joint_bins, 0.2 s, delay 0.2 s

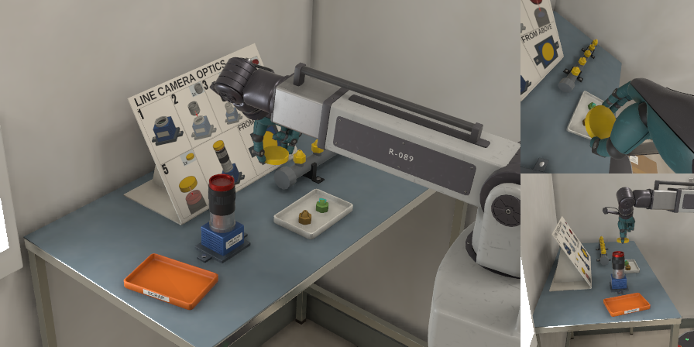R joints 2 95 84 -37 -106 103, 585 -125 197, 0 -1 -100, -36 -93 1, 52, tips 15 13 122, 24 80 123, 6 79 123, -8 29 65, -17 31 57. Torso joints 697. Camera -174 1270 1079, 43 -75 -51, -87 -50 1

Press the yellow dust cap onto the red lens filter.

118 128 141 130 123 137 102 128 128 128 128 128 128 128 128 128 128 128 128 128 128 128 128
